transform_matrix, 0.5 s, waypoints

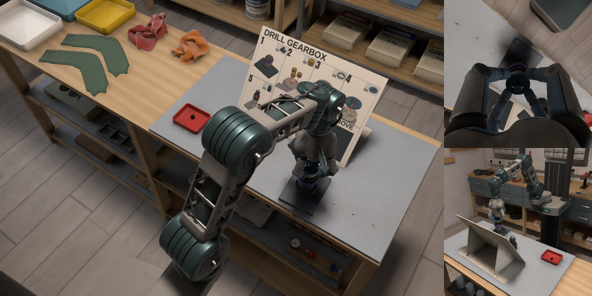R 620 -70 144, 0 0 -100, 14 99 0, 45, tips 0 -32 157, 32 0 157, 0 32 157, -32 0 157. Camera 13 -276 1063, 46 39 -80, 59 -81 -6
matrix: -0.991 0.136 -0.003 0.620 0.136 0.991 0.001 -0.070 0.003 0.001 -1.000 0.144; gripper: 0.045; thumb: 0.000 -0.032 0.157; index: 0.032 0.000 0.157; middle: 0.000 0.032 0.157; ring: -0.032 0.000 0.157

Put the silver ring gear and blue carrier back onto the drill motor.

matrix: -0.991 0.136 -0.002 0.620 0.136 0.991 0.001 -0.071 0.002 0.001 -1.000 0.135; gripper: 0.030; thumb: 0.000 -0.027 0.155; index: 0.021 0.000 0.153; middle: 0.000 0.022 0.153; ring: -0.021 0.000 0.153
